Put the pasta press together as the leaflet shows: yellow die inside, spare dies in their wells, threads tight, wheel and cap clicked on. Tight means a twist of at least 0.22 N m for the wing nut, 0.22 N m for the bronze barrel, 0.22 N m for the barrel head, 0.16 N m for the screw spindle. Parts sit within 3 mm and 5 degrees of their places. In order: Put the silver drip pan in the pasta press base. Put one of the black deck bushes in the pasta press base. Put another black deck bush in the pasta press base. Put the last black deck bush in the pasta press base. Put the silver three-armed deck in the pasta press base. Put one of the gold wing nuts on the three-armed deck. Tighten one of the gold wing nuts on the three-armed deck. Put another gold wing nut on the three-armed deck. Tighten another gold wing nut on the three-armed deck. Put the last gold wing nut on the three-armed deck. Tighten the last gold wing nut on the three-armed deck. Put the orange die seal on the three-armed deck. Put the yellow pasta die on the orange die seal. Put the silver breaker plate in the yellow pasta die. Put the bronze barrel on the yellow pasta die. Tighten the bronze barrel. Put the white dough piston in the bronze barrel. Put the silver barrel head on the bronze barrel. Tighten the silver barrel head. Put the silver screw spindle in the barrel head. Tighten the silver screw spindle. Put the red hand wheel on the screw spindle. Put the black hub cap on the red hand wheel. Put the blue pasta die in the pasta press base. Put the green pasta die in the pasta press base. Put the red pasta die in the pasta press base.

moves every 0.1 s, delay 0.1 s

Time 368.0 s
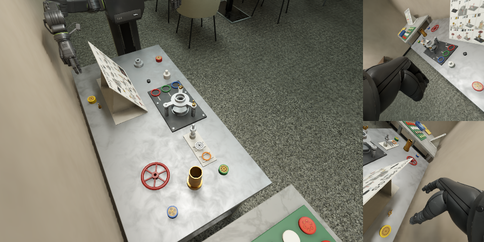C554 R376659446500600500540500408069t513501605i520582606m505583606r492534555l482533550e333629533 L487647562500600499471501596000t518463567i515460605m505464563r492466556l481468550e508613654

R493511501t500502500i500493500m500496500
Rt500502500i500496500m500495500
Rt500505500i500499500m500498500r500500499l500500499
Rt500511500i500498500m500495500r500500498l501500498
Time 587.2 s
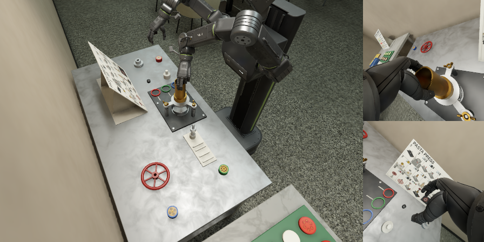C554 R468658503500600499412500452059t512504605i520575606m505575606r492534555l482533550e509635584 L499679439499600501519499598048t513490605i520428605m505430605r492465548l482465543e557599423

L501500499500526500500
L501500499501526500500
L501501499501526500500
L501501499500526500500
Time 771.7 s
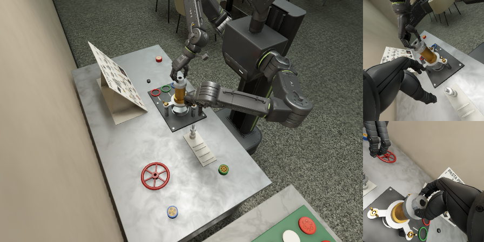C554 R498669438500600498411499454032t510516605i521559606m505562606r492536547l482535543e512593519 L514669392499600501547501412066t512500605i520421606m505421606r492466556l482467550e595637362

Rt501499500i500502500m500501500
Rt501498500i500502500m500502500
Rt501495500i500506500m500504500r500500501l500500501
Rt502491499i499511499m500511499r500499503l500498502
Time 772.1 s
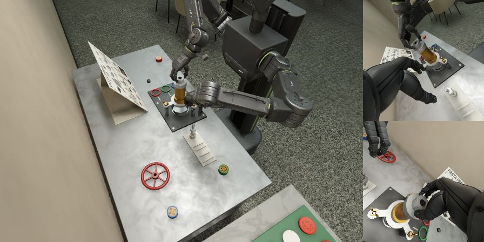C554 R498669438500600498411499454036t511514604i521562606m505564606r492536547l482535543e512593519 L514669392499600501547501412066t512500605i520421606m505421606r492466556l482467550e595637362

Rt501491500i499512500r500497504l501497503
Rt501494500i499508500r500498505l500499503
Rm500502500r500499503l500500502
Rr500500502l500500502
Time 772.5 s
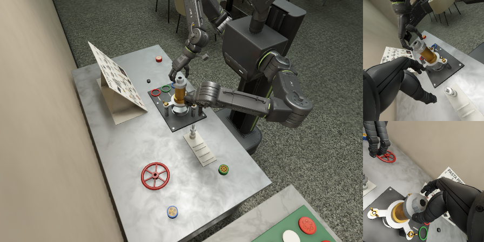C554 R498669438500600498411500454056t512505604i520574606m505574605r492534551l482533546e512593518 L514669392499600501547501412066t512500605i520421606m505421606r492466556l482467550e595637362

Rr500500502
hold
Rr500500502l500500501
Rr500500502l500500501
Rl500500501
Rl501500502
hold
R500496502i500499500m500499500 L500500501500498500500i500499500
R500488502 L500502501500495500500t500493500i500502500m500504499r500500499
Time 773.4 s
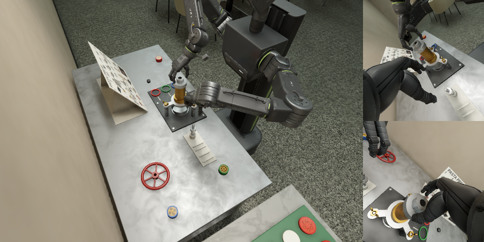C554 R498669438500600498411500454057t512505604i520574606m505574605r492534555l483533550e512593519 L514669392499600501547501412066t512500605i520421606m505421606r492466556l482467550e595637362

R499478502500499500500t500501500 L501505502500491500500t500500499i500499500m501500500
R499469504500496500500 L501508502500487500500t500495500i500503500m500503500
R496466508501492501500t501502500m500499500 L502510502500483500500t500501500i501500500m500500501
R491471514501487501500t500501500e494503531 L501511502500480500500t500498500i500499500m500502500
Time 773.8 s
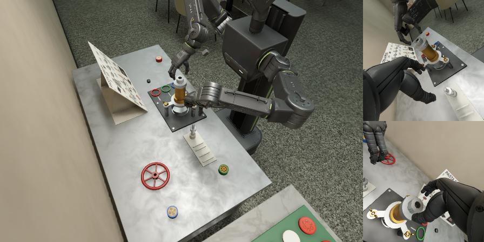C554 R498662439500600499412500453055t512505604i520573606m505573605r492534555l483533550e512592521 L514671392500600501555501417061t512496605i520422606m505423605r492466555l482467550e597637362

R487479519500483500500t500502500e488509536 L501512502500478500500t500493500i500501500m500504500r500500499l500500499
R483488522500480500500t500501500i500499500e484515540 L500512502500478500500t500501500i500503500m500501500r500500501l500500501
R482493523500478500500m500499500e481520540 L499513502500478500500t500496500i500502500m500502500r500500501l501500500
R482496523500478500500e481523539 L499514502500477500500t500503500i500502500m500499500l500500501
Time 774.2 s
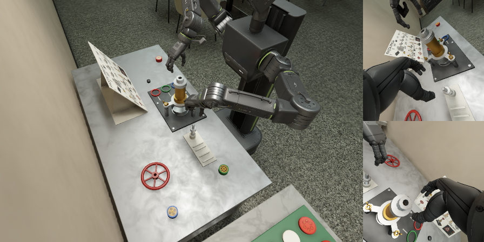C554 R494656444500600499422500437053t512507604i520573606m505572605r492534555l483533550e509594532 L514675393500600501573501432056t512494605i520424606m505426606r492466555l482467550e602638361

R482496523500478500500i500499500e482525537 L500515502500477500500t500501500i500502500m500500499
R482496524500478500500e483527536 L501515502500477500500
R482496525500478500500m500499500e485528535 L501516502500478500500i500502500m500501500
R482497525500478500500 L501518502500478500500t500496500i500500499m500502500r500500499
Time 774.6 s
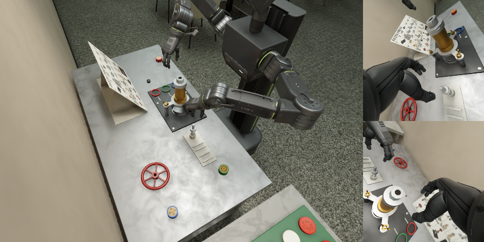C554 R488655451500600499440500420052t512507604i520572606m505572605r492534555l483533550e504601544 L514680393500600501588500453056t512495605i520426606m505426605r492466556l482467550e605638361

R483497524500478500500t500502500 L500521502499478500500t500500499
R483497523500478500500t500501500i500499500 L501526501499477500500t500498500i500501500m500502500
R483496523500478501500t500502500i499500500m500499500 L501529501500478500500t501492500i500505501m500505500r500500499l501500498e498501500
R482497523500478500500t500501500i500499500 L501531501500480501500t500499500i500503500m500501500r500500501l501500500
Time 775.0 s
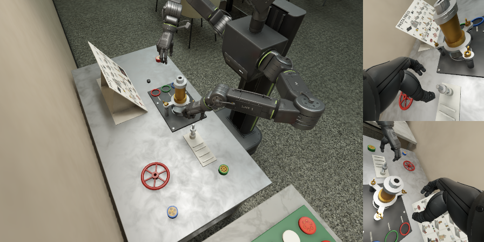C554 R483654459501600499460500408051t513508604i520571606m505571605r492534555l483533550e500610554 L514687393500600500597500476053t512493604i520427605m505428605r492466555l482467550e606638360

R482497524500478500500i500499500 L501528502500483501500t500499500i500501500m500501500r500500501
R481497524500478500500 L501523502500487501500t500503500i500500499m500499500l500500501
R482497524500478500500i500499500e495518511 L501516502500491500500t500502500
R482497523500478500500 L501509501500495500500
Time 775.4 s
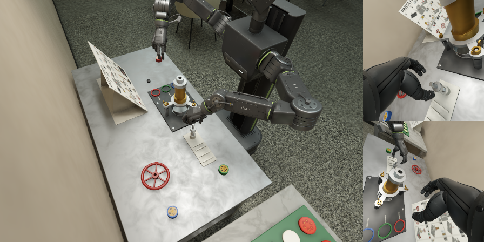C554 R477653466501600499483500401049t513509604i520570606m505570605r492534555l483533550e498619560 L514696393499600500600501494049t513491605i520429605m505430605r492466556l482467550e605640360

R482497523500478500500t500501500i500499500m500499500
R483496523500478500500 Li500500501
R482496523500478501500t500503500
R482495523500478501500t500501500i500499500
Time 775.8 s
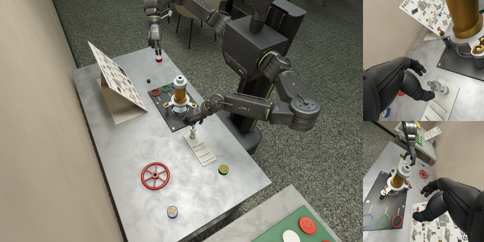C554 R470652474501600499510499401047t513510604i520570606m505569605r492534555l483533550e496625563 L514698393499600500600501497050t513492605i520429605m505430605r492466556l482467550e604640360

R483496522500479500500m500499500
R485496520500481500500
R488497516500484500500i500499500m500499500e497499492
R491498512501487500500e499494492
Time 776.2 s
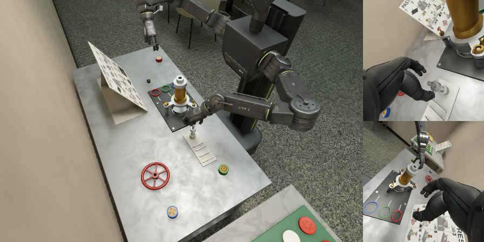C554 R465651480501600499530499404046t513510604i520569606m505569605r492534555l483533550e495627562 L514698393499600500600501497050t513492605i520430606m505430605r492466556l482467550e604640360

R494497508501491501500e500492493
Re500494495
R499498502
hold
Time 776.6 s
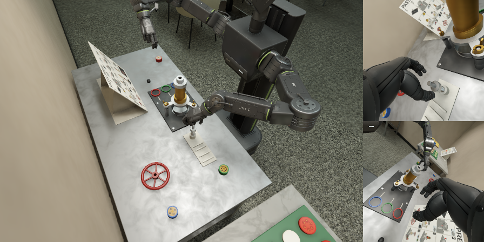C554 R463650483501600500539500408046t513510604i520568606m505568605r492534555l483533550e494625560 L514698393499600500600501497050t513492605i520430606m505430605r492466556l482467550e604640360

R500500501500500500500
hold
hold
hold
R502499500
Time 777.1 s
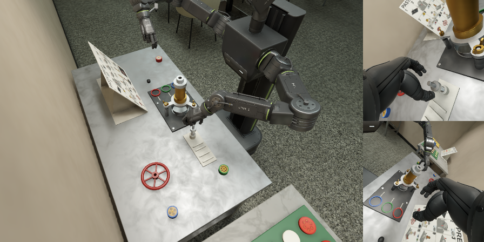C554 R463650483501600500539500408046t513510604i520568606m505568605r492534555l483533550e494625560 L514698393499600500600501497050t513492605i520430606m505430605r492466556l482467550e604640360

R502500499 L500500501
hold
hold
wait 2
L501505499
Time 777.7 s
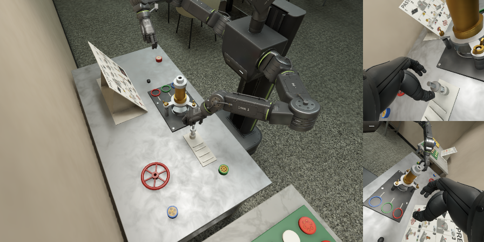C554 R463651483501600500539500408046t513510604i520568606m505568605r492534555l483533550e494625560 L514698393499600500600501497050t513492605i520430606m505430605r492466556l482467550e604640360

L501511498
L502519499500499500500
L502523500
L502525500
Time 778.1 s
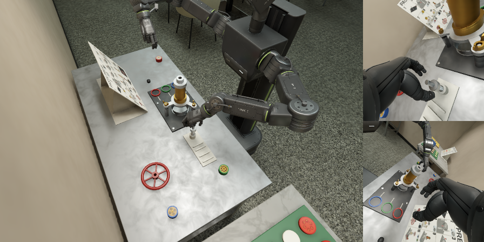C554 R463651483501600500539500408046t513510604i520568606m505568605r492534555l483533550e494625560 L514703393500600500600500497050t513492605i520430606m505430605r492466556l482467550e604642360

L501524500
L500521500
L500516501
L500510501
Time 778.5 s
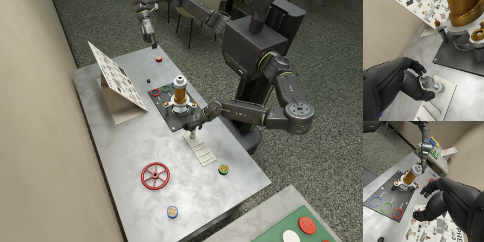C554 R463651483501600500539500408046t513510604i520568606m505568605r492534555l483533550e494625560 L514709393500600500600500497050t513492605i520430606m505430605r492466556l482467550e603645360

hold
hold
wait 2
Lt500495500i500505500m500505500
Lt500489500i500510500m500511500
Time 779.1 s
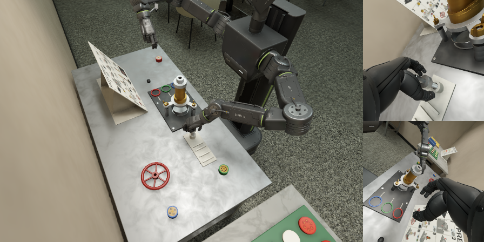C554 R463651483501600500539500408046t513510604i520568606m505568605r492534555l483533550e494625560 L514711393499600500600501497050t513492605i520430606m505430605r492466556l482467550e602646360

Lt500488500i500511500m500512500
Lt500489500i500513500m500512500
Lt500489500m500510500
Lt500494500i500507500m501500500
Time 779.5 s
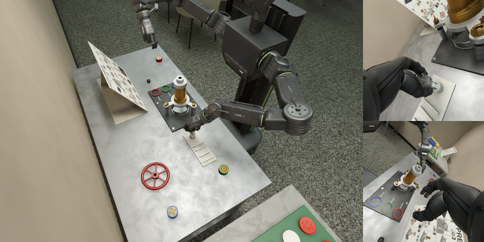C554 R463651483501600500539500408046t513510604i520568606m505568605r492534555l483533550e494625560 L514711393499600500600501497027t513481605i520441606m505442605r492466556l482467550e602646360

Lt501494498i500503499m500502499r500500499
Lt502484495i499508497m499506497r500500498l500500498
Lt503475491i498513495m499512495r500500497
Lt503474490i498514495m499513495l501500498
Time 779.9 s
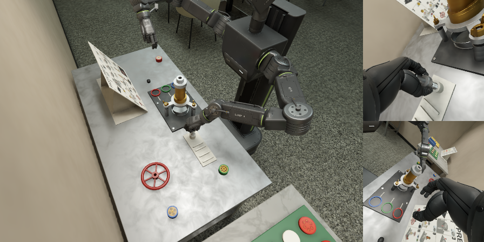C554 R463651483501600500539500408046t513510604i520568606m505568605r492534555l483533550e494625560 L514711393499600500600501497023t513480605i521444606m505443605r492466554l482467549e602646360

Lt503473490i497516495m500514495r500500498l501500498
Lr500500498
Lr500500498l500500498
Lt502473490r500500498l500500498
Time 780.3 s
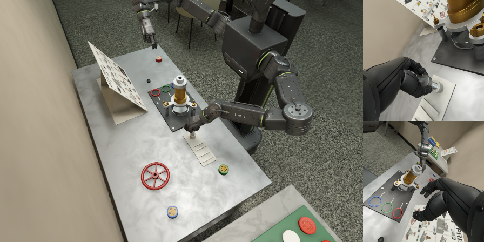C554 R463651483501600500539500408046t513510604i520568606m505568605r492534555l483533550e494625560 L514711393499600500600501497022t513479604i520444606m505444605r492466552l483467547e602646360

hold
Li498515495r500500498l500500498
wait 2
L501497500r500499498l500499499
L501494500e499494501
L501490500
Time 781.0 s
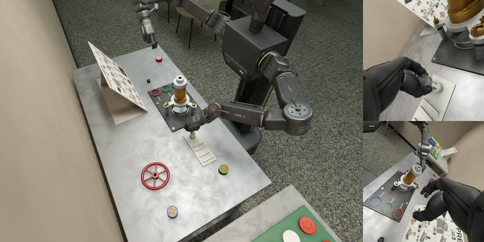C554 R463651483501600500539500408046t513510604i520568606m505568605r492534555l483533550e494625560 L514711393499600500600501497022t513479605i520444606m505444605r492466549l482467544e602646360

L500487500
L501484501
L501482501
L501479500
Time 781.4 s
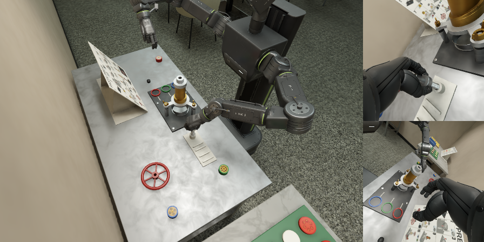C554 R463651483501600500539500408046t513510604i520568606m505568605r492534555l483533550e494625560 L514708393499600500600501497022t513479604i520444606m505444605r492466548l482466544e602644360

L500474500500499500500
L499460501500494500500
L499446503500487500500
R501499501 L499439508500482500500e494471506
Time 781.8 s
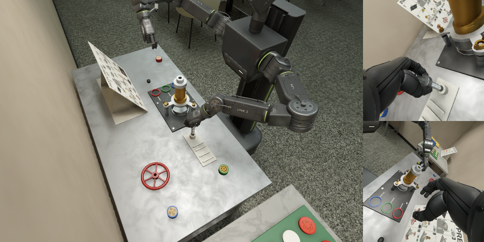C554 R463651483501600500539500408046t513510604i520568606m505568605r492534555l483533550e494625560 L514700393499600500600501499022t513479604i520444606m505444605r492466548l482466544e604641360

L499440513500479500500e489468508
L497445515499478500500e484467510
L496449516499477500500e481468512
L495451516500477500500e479464515
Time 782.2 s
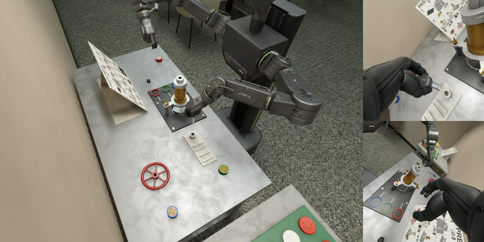C554 R463650483501600500539500408046t513510604i520568606m505568605r492534555l483533550e494625560 L513682396499600500598501519022t513479604i520444606m505444605r492466548l482466544e602632362

L495450517500477500500e479456521
L495450517500477500500e482448528
L495450517500477500500e485443535
L495451517500477500500e488442540
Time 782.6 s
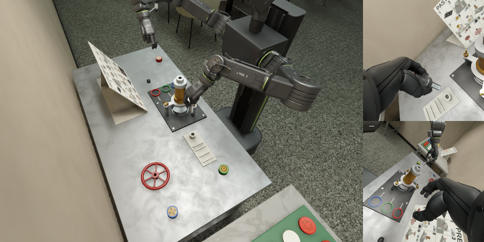C554 R463650483501600500539500408046t513510604i520568606m505568605r492534555l483533550e494625560 L511667401499600500590500543022t513479604i520444606m505444605r492466548l482466544e596620368

L495452517499478500500e490443545
L494456519499478500500e489446550
L493460521499478500500e488450555
L492468525500477500500e485457557
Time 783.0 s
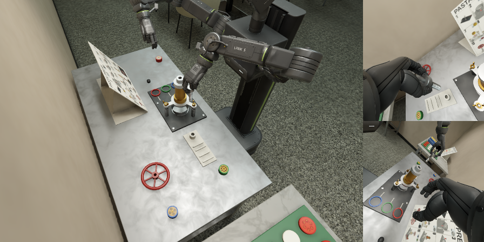C554 R463650483501600500539500408046t513510604i520568606m505568605r492534555l483533550e494625560 L509652406500600500577500564022t513479604i520444606m505444605r492466548l482466544e593602381

L491477528500477500500e482464559
L491485532500477501500e479471559
L490492535499477501500e474479556
L489496538499477501500e471487553
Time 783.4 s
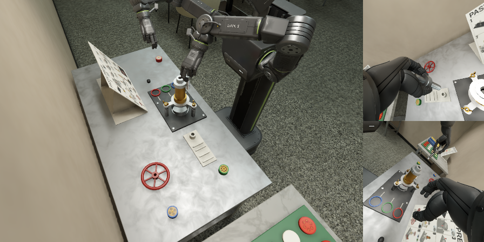C554 R463651483501600500539500408046t513510604i520568606m505568605r492534555l483533550e494625560 L506644415500600500559500581022t513479604i520444606m505444605r492466548l482466544e588589399

L488498539500478500500e470491556
L487499540500478500500e473493565
L487499539500478501500e477494573
L489500536500480501500e481498574
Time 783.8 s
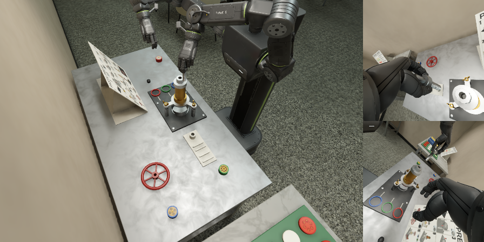C554 R463651483501600500539500408046t513510604i520568606m505568605r492534555l483533550e494625560 L502643427500600499537500593022t513479604i520444606m505444605r492466548l482466544e579585418

L491502531500482501500e485503568
L494506522500488501500e488506547
L497509513500492501500e490506526
L500508505
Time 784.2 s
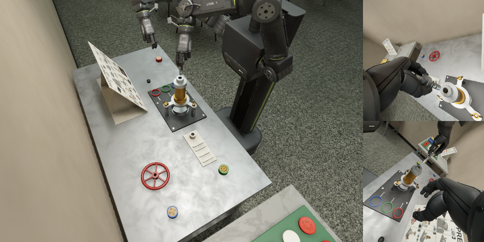C554 R463651483501600500539500408046t513510604i520568606m505568605r492534555l483533550e494625560 L499644437500600499517501599022t513479604i520445606m505444605r492466548l482466544e575584439

hold
hold
hold
hold
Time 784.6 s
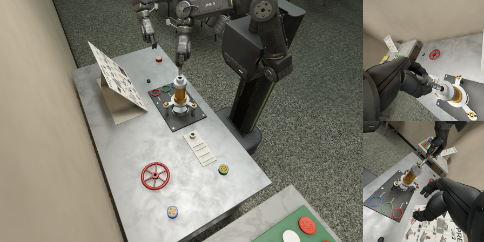C554 R463650483501600500539500408046t513510604i520568606m505568605r492534555l483533550e494625560 L498646439499600499513501599022t513479604i520444606m505444605r492466548l482466544e574585442

hold
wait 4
L502499500500500499500
L501501500499500499500
L500503500
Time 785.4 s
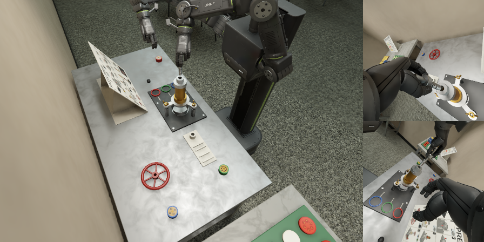C554 R463650483501600500539500408046t513510604i520568606m505568605r492534555l483533550e494625560 L498646439500600499514501599022t513479604i520444606m505444605r492466548l482466544e573585442

L500505500
L500506500499500500500t503473490m499514494r499499499l500499499
L501506500e494503496
L502506500e494503495
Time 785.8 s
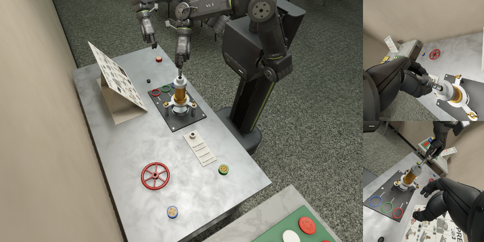C554 R463651483501600500539500408046t513510604i520568606m505568605r492534555l483533550e494625560 L498648439501600498514502599022t513479604i520444606m505444605r492465547l482465543e573586442

L502505500e495503493
L502504499
L502503499
hold
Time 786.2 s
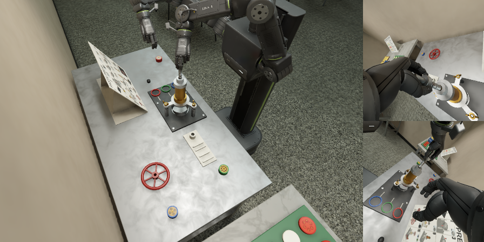C554 R463651483501600500539500408046t513510604i520568606m505568605r492534555l483533550e494625560 L498650439501600498514502599022t513479604i520444606m505445605r491465547l482465543e571586440

L502502500
hold
L502498500
hold
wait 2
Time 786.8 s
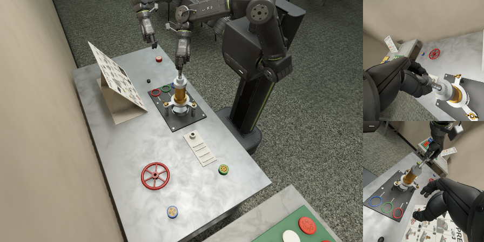C554 R463651483501600500539500408046t513510604i520568606m505568605r492534555l483533550e494625560 L498651439501600498514502599022t513479604i520444606m505445605r491465547l482465543e571587440

hold
hold
hold
L501498500
L501498501
L501499501
L501500500
hold
L501501500
hold
L501499500
Lt502474490m500514493r500499500
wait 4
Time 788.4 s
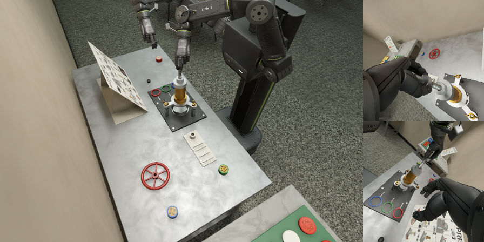C554 R463650483501600500539500408046t513510604i520568606m505568605r492534555l483533550e494625560 L498651439501600498514502599022t513479604i520444606m504444605r491464547l482465543e571587440

hold
L501499500500503500500
L501500500500507500500
L501500500500514500500
L501500500500520500500
L501500499500524500500
